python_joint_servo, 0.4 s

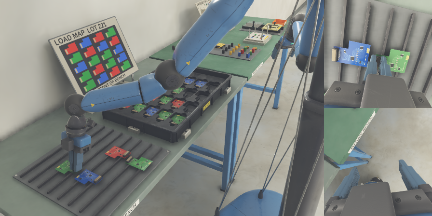R joints 51 -11 121 10 -86 -23, 341 -474 114, 39 -20 -90, -45 -89 0, 94. L joints 58 33 49 -12 -74 54, 346 729 31, -9 24 -97, 94 34 0, 11. Torso joints 799. Base. Camera -486 962 729, 69 -51 -51, -62 -79 -4
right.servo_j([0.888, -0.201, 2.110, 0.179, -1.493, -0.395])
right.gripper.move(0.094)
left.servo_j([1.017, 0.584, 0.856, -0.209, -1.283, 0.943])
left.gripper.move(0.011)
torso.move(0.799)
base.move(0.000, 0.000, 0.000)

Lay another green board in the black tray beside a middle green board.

left.servo_j([1.017, 0.575, 0.896, -0.207, -1.313, 0.937])
left.gripper.move(0.000)
